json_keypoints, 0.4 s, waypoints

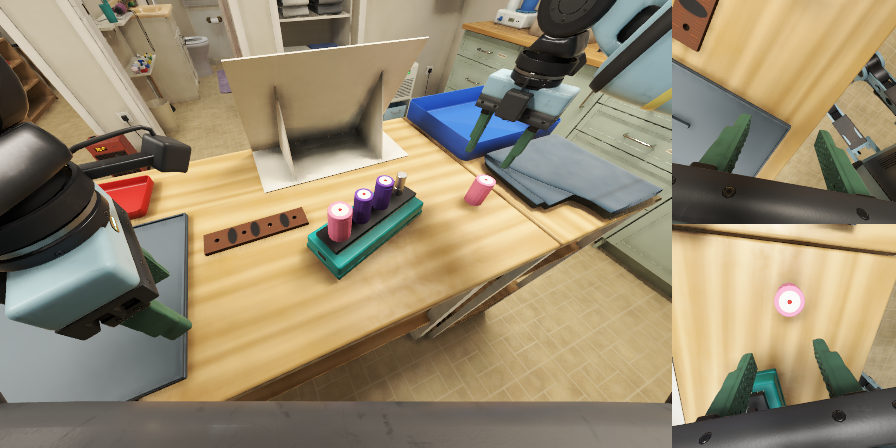R 589 -290 139, 0 1 -100, -75 -66 -1, 58. L 306 184 146, 0 0 -100, -75 -66 0, 66. Base. Head 0 51. Camera 216 0 381, 63 0 -77, 0 -100 0
{"right": {"points": [588.2, -290.8, 258.9, 617.9, -264.0, 139.2, 559.2, -316.0, 138.6]}, "left": {"points": [306.0, 184.0, 265.6, 273.7, 155.5, 145.6, 338.4, 212.5, 145.6]}, "base": [0.0, 0.0, 0.000], "head": [0.000, 0.885]}

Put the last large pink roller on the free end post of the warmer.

{"right": {"points": [599.9, -326.3, 215.0, 629.8, -299.9, 95.2, 571.1, -351.8, 94.7]}, "left": {"points": [306.2, 184.1, 265.4, 273.9, 155.6, 145.4, 338.5, 212.6, 145.4]}}
